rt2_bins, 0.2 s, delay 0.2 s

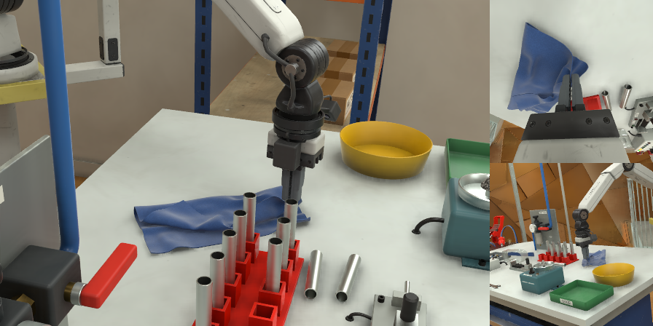R 580 294 944, 0 0 -100, 84 54 0, 2. Camera 1230 -190 1374, -77 48 -43, 51 86 4

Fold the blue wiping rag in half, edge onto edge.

0 128 129 127 128 128 128 237
